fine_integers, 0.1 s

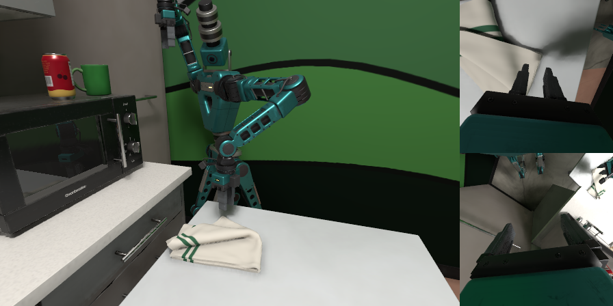R 281 34 1362, 0 0 -100, 0 100 0, 94. L 235 495 819, 0 0 -100, -89 -46 0, 32. Camera 574 1191 1259, -43 -85 -31, -89 45 0
28136,3400,136209,-4,31416,18,9400,23544,49451,81905,26870,-16272,-30,3162

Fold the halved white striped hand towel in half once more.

28127,3411,136205,-4,31414,16,9400,23776,49284,80305,25982,-17657,-31,3162
